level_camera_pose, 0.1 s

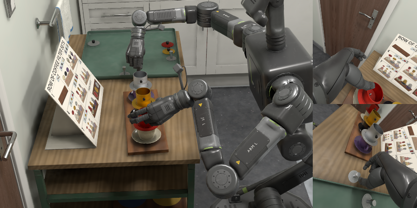R -99 1025 1819, 0 100 0, -17 0 -99, 15, tips 15 26 125, 15 68 125, 6 44 74, -10 40 66, -21 39 59. L -74 911 1317, -64 55 53, 64 1 77, 80, tips 15 1 124, 24 -94 126, 6 -95 125, -10 -40 66, -21 -39 59. Base. Camera 1099, -1 56 83, 100 2 0
R475756705500600500483500401015t500500500i500500500m500500500r500500500l500500500 L481728579436555553564501577080t500500500i500500500m500500500r500500500l500500500 B500500500

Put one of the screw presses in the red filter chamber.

Rl500500499 L488732587426546548555500584081l501499500
